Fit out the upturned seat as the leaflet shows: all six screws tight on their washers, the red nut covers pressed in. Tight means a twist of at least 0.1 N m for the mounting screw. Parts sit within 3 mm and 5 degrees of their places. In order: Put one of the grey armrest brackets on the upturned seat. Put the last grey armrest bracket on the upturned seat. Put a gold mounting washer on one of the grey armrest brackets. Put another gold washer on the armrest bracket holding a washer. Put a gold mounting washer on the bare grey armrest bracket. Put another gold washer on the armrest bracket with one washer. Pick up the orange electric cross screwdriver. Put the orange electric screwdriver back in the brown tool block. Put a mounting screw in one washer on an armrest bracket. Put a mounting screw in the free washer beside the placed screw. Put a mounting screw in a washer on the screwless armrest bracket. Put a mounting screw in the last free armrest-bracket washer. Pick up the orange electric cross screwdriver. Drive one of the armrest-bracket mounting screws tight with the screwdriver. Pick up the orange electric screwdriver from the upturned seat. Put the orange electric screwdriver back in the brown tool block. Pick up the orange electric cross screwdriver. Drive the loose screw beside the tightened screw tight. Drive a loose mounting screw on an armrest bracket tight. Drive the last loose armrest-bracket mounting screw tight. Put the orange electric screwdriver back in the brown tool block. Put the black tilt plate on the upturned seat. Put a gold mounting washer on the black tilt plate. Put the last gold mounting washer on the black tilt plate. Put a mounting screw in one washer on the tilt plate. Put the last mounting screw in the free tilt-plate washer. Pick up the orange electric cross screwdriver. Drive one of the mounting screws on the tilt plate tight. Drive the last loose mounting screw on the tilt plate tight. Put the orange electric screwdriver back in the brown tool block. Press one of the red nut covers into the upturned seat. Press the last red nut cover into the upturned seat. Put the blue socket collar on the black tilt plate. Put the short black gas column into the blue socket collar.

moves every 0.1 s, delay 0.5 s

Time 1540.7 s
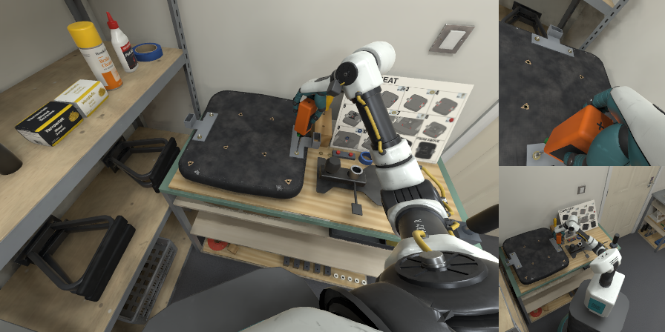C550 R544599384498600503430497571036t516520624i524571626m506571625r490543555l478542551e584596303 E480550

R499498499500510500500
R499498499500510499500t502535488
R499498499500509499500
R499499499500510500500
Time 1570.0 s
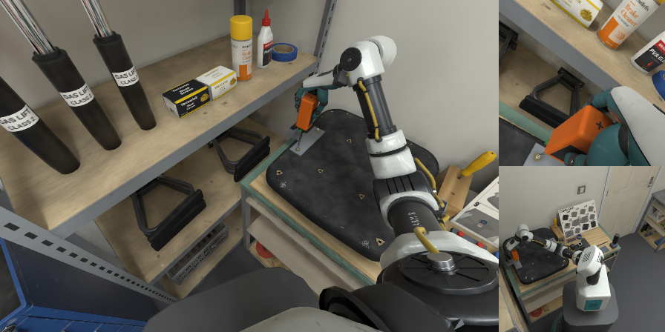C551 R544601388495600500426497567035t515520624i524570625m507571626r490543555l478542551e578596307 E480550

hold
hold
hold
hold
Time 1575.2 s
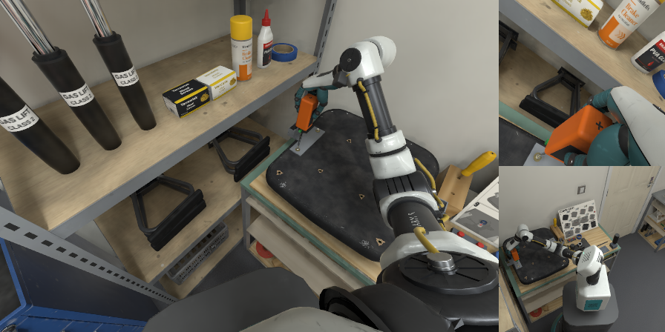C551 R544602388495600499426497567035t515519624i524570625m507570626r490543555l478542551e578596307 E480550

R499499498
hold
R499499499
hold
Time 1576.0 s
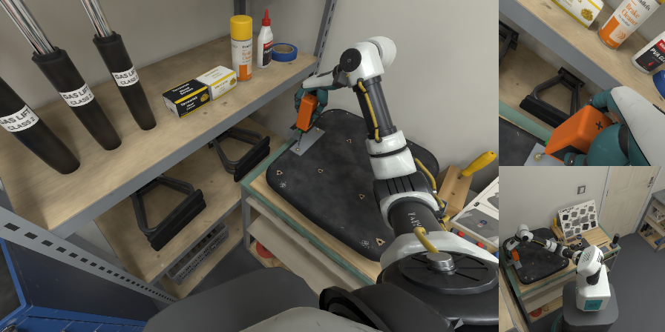C551 R544602388495600499426497567035t515519624i524570625m507570626r490543555l478542551e578597307 E480550

hold
hold
hold
hold
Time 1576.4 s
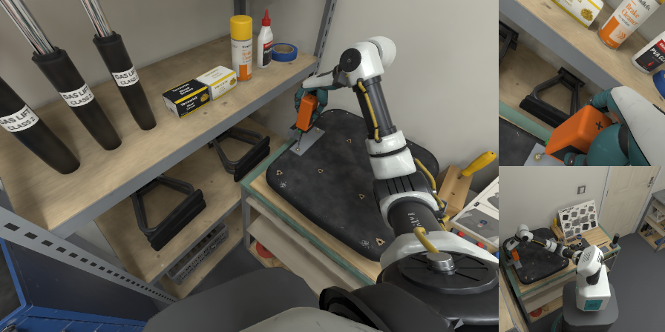C551 R544602388495600499426497567035t515519624i524570625m507570626r490543555l478542551e578597307 E480550

hold
hold
hold
Rt507535488m499484494
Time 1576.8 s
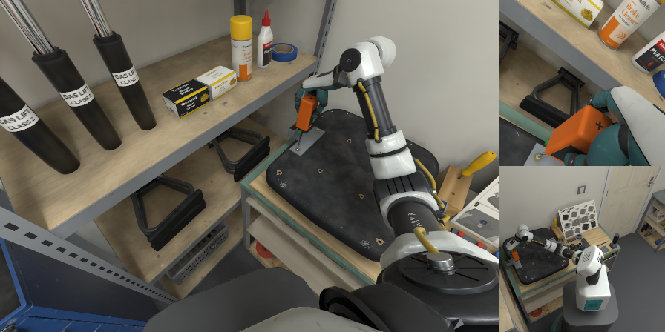C551 R544602388495600499426497567035t515519624i524570625m507571626r490543555l478542551e578597307 E480550

hold
hold
Rt509535488m498483494
hold
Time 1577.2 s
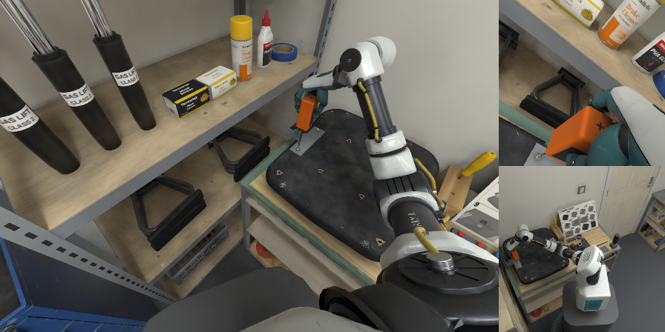C551 R544602388495600499425497567035t513520624i524569625m507571626r490543555l478542551e578597307 E480550

hold
hold
hold
R500500499
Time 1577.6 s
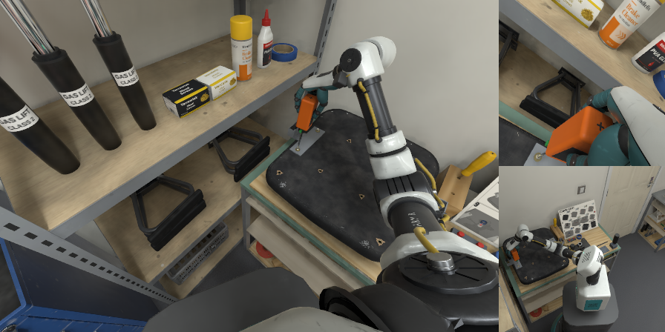C551 R544602388495600499425497566035t512520624i524569625m507571626r490543555l478542551e578596307 E480550

hold
hold
Rt509535488
hold
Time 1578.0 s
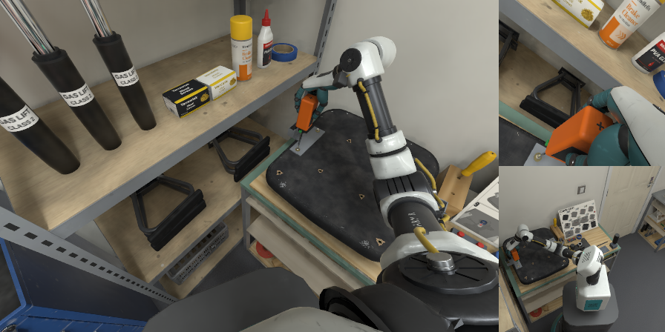C551 R544602388495600500425497566035t513520624i524570625m506571626r490543555l478542551e578596307 E480550

hold
hold
hold
Rt512535488m499482494
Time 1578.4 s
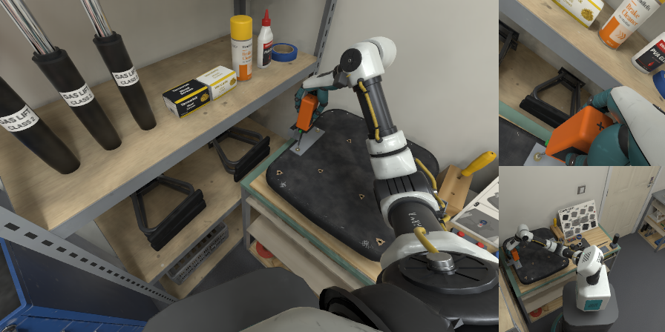C551 R544602388495600500425496566035t513520624i524570625m506571626r490543555l478542551e579596307 E480550

hold
hold
hold
hold
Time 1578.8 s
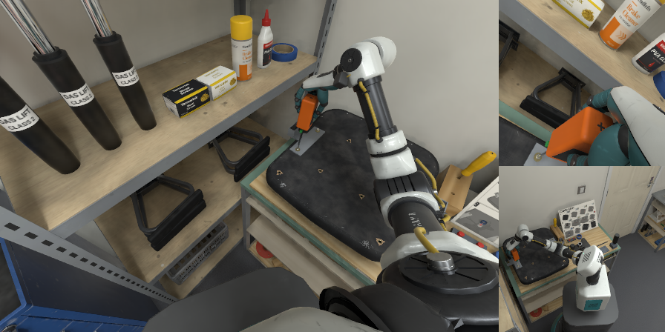C551 R544602388495600500425496566035t512520624i524569625m506572626r490543555l478542551e579596307 E480550

hold
Rt506536488m500485495
hold
R499499499
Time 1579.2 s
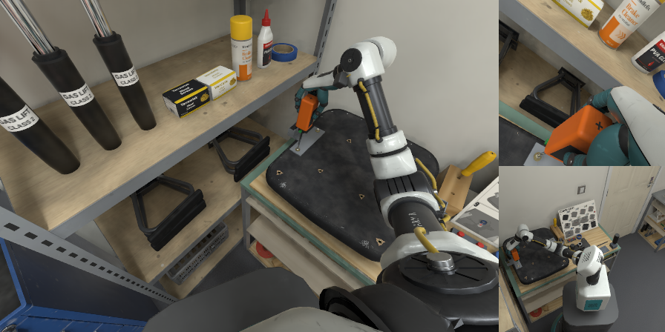C551 R544602388495600500425497566035t516519624i524570625m506570626r490543555l478542551e579596307 E480550

Rt513535488m498482493
hold
hold
hold
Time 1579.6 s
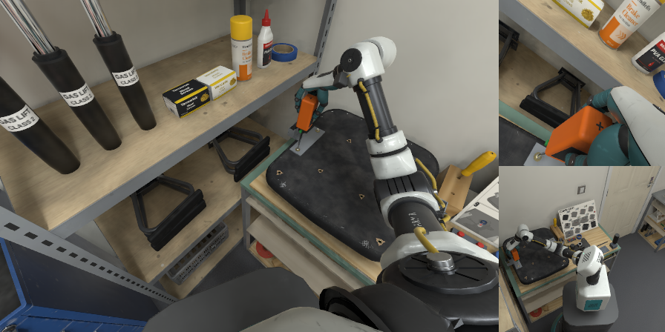C551 R544602388495600500425496566035t512520624i524569625m507572626r490543555l478542551e579596307 E480550

hold
Rt507536488m499484495
hold
hold
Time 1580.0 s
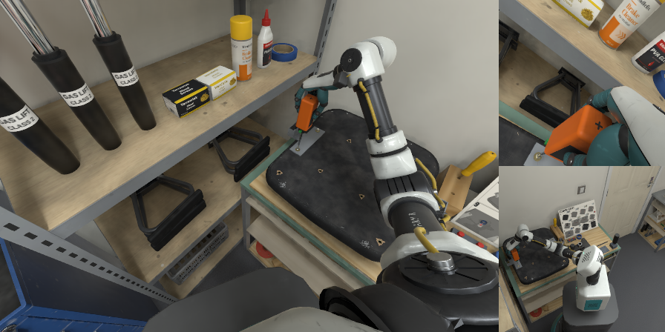C551 R544602388495600499425497566036t517519624i524570625m507570625r490543555l478542551e579596307 E480550

hold
R500491500500499500500
R502484502500498500500
R508479508500503500500
R514476514501509500500
R518480516501514500500t505536488
R519493517500516499500
R520499518500517499500t499536488m500487495
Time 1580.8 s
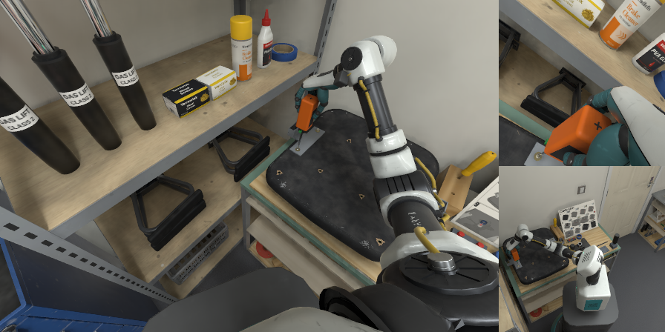C551 R544601388495600499424497565036t517519624i524570625m506571626r490543555l478542551e578596307 E480550

R519500517500517500500
R519499517500517500500
R518498516500517500500
R518496517501517499500t500536488
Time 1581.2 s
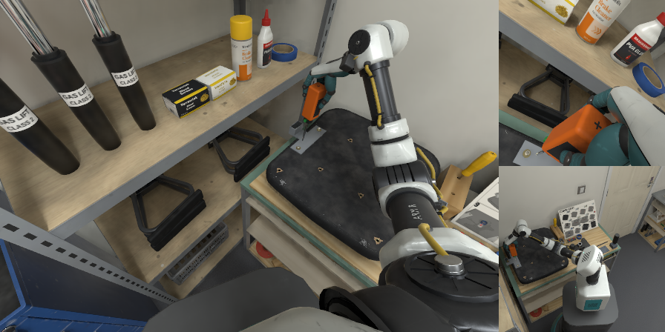C551 R550595394495600500434497575035t521519624i524570625m506569626r490543555l478542551e577592311 E480550

R518497517501517499500
R516498516500515499500
R514500514500512500500
R511504512501508500500t500536488m499485494
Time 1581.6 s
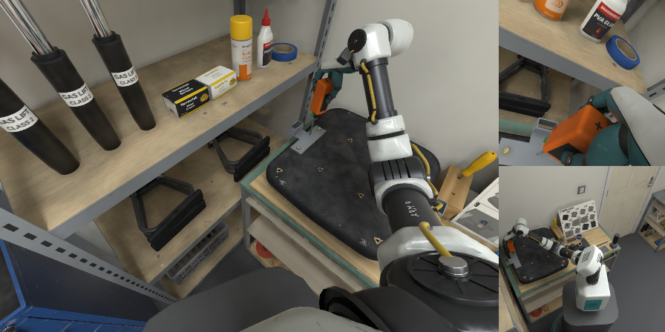C551 R558596402495600500453497588035t519519624i524570625m507569626r490543555l478542551e574591313 E480550

R507507508
R504504503
hold
hold
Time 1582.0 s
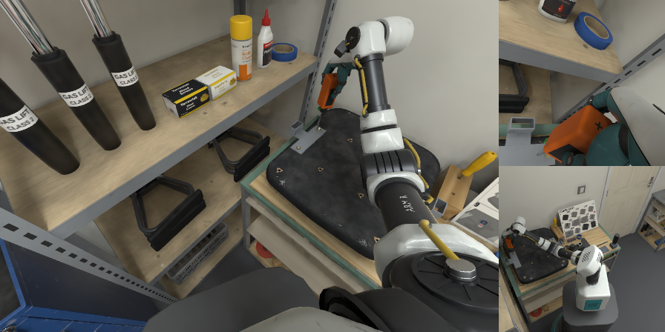C551 R566596409496600501474497597035t518519624i524570625m507570626r490543555l478542551e570589316 E480550

hold
R499497498
R499496498
R499495498
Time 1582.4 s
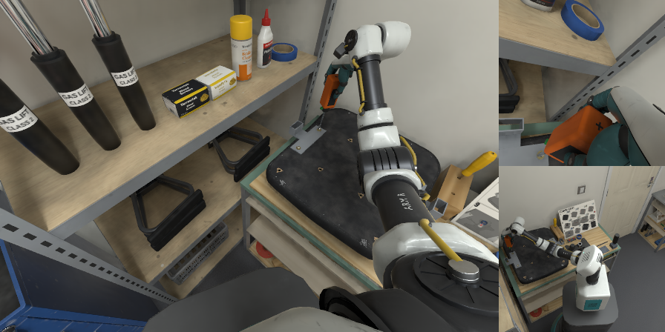C551 R569599413495600502479497598035t515519624i524570625m506570626r490543555l478542551e568588317 E480550

R500494500
R501494502
R502496503
R502497503
R501497501
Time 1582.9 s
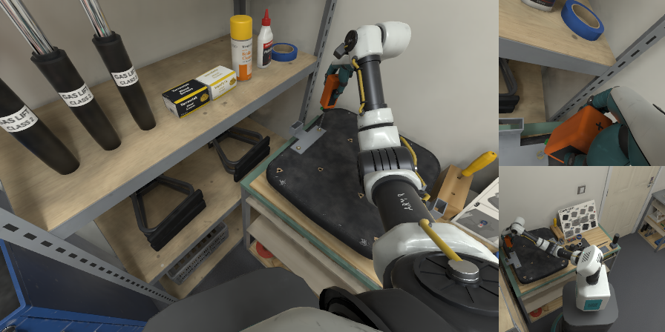C551 R569599413496600502479497598035t515519624i524570625m506570626r490543555l478542551e569588317 E480550

hold
hold
R500497498
hold
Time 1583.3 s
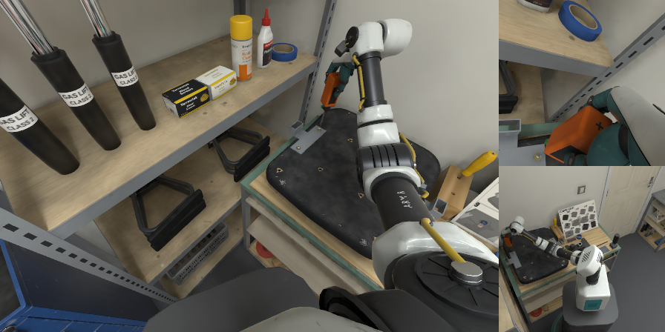C551 R570598414496600502479497598035t515519624i524570625m506570626r490543555l478542551e568587319 E480550

hold
R499497499
R499498499
R499499498
R499499498
R499498498
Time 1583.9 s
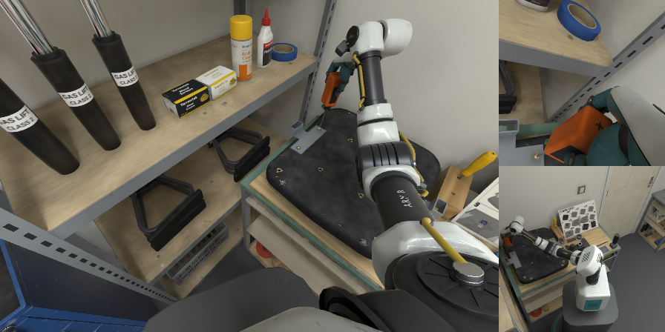C551 R570598415496600503479497598035t515519624i524570625m506570626r490543555l478542551e567586319 E480550

hold
R499498498
hold
R499498498
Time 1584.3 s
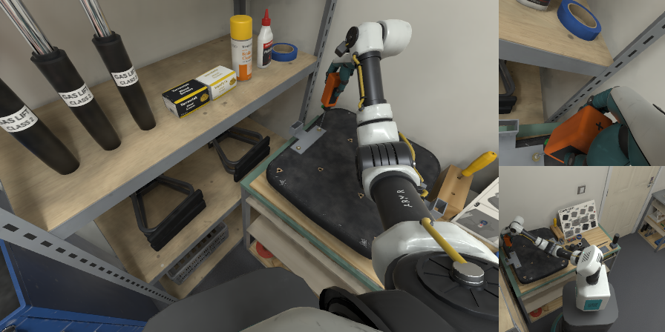C551 R570599415496600503479497598035t515519624i524570625m506570626r490543555l478542551e567586319 E480550

hold
hold
R499497498
R499498498
hold
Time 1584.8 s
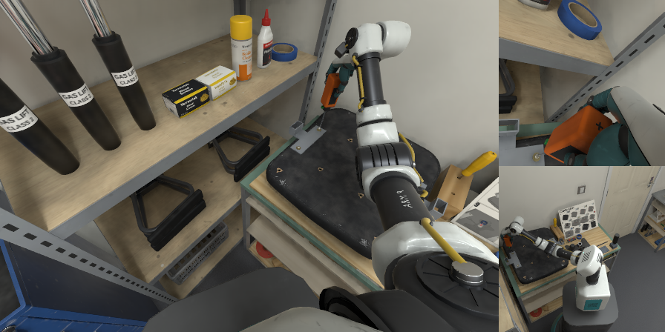C551 R570599415496600503479497598035t515519624i524570625m506570626r490543555l478542551e567587319 E480550

R500498499
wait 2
R499497498
R499498498
hold
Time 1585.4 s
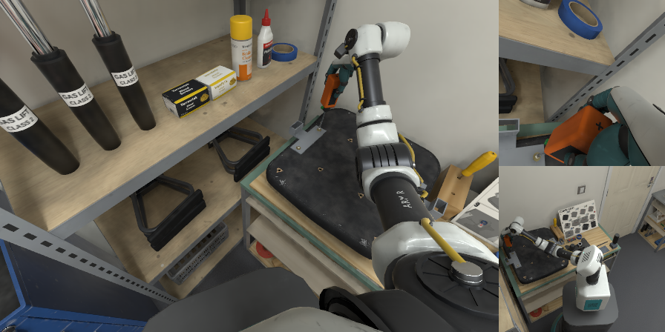C551 R570600415496600503479497598035t515519624i524570625m506570626r490543555l478542551e567587319 E480550

R499498498
hold
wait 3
R500499499
hold
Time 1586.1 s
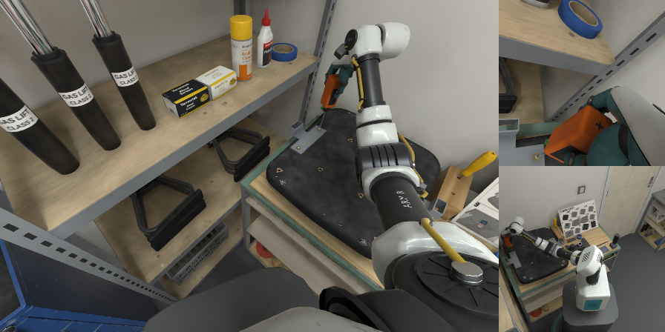C551 R570600415496600503479497598035t515519624i524570625m506570626r490543555l478542551e567587319 E480550

R499499498
hold
hold
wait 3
Rt502535489i498482495
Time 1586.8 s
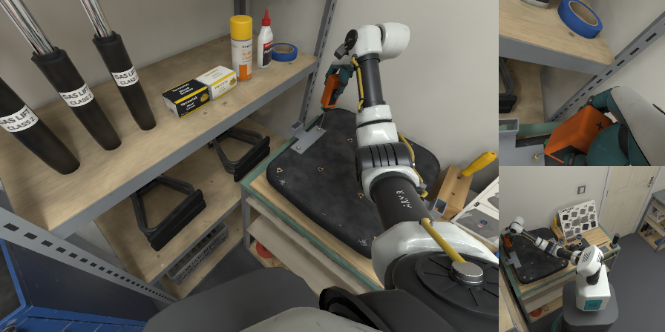C551 R570600415496600503479497598035t515519624i524570625m506570626r490543555l478542551e567587319 E480550

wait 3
R499500499
hold
R500500499
hold
R500500498
hold
R499501498m500483493
hold
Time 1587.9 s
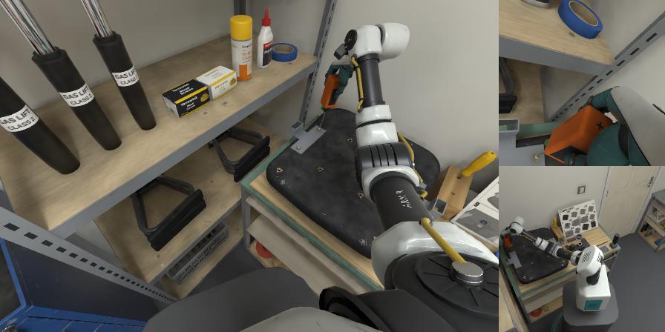C551 R570600415496600503479497598036t514519624i524570625m506571626r490543555l478542551e567587319 E480550

hold
hold
hold
hold
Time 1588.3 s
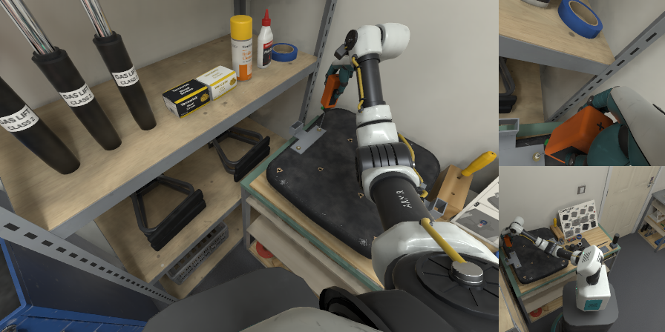C551 R570600415496600503479496598035t514520624i524570625m506571626r490543555l478542551e567587319 E480550

Rt505535489
hold
hold
hold
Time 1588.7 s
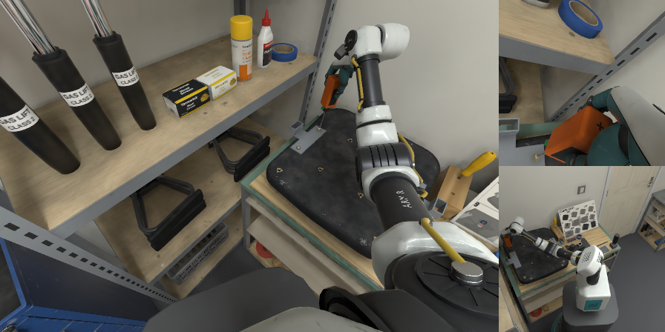C551 R570600415496600503479496598035t514519624i524570625m508571626r490543555l478542551e567587319 E480550

R499500499500501500500
hold
hold
R499500498
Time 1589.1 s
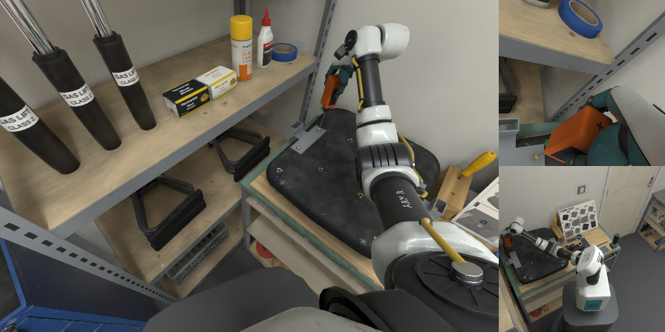C551 R570600415496600503479497598035t514519624i524570625m508571626r490543555l478542551e567587319 E480550

Rt505535489
hold
hold
hold
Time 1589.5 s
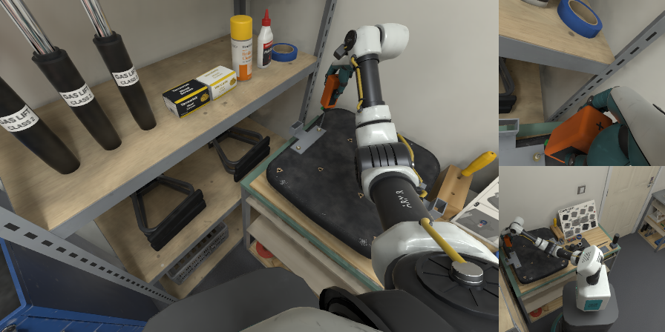C551 R570600416496600502479497598035t514519624i524570625m508571626r490543555l478542551e567587319 E480550

hold
R499500499
hold
hold
